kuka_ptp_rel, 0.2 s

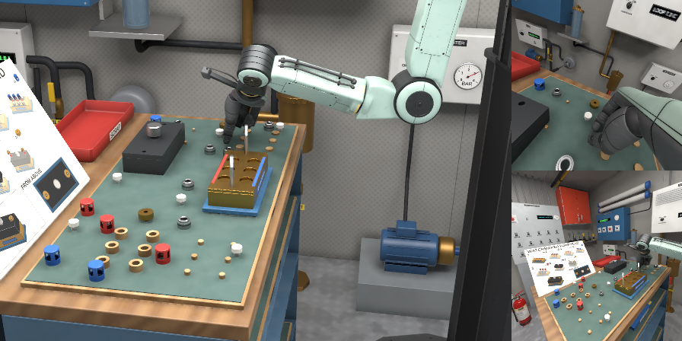R joints 7 2 105 -41 -97 99, 510 -197 35, 28 -11 -95, -32 -95 1, 0, tips 19 44 148, 22 69 150, 8 52 90, -14 48 80. Torso joints 761. Base. Camera 672 1443 720, -12 -90 -43, -99 13 1

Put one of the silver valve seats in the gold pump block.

PTP_REL {A1 -0.61, A2 0.80, A3 1.07, A4 0.19, A5 -0.95, A6 -5.85}
GRIP(7.9)
SET_thumb({thumb_x -0.1, thumb_y -7.6, thumb_z -0.1})
SET_index({index_x -0.9, index_y 6.9, index_z 0.0})
